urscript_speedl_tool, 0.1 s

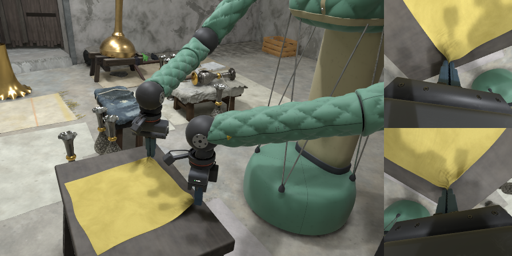R -112 563 872, 0 100 0, -99 0 17, 2. L 45 563 646, 0 100 0, 18 0 98, 2. Camera 1055, 2 47 88, 100 -5 0

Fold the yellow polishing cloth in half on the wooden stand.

speedl(in_tool([-0.008, 0.000, -0.182, 0.00, 0.00, 0.00]), a=5) # right
rq_move(255) # right
speedl(in_tool([0.000, -0.009, -0.180, 0.00, 0.00, 0.00]), a=5) # left
rq_move(255) # left
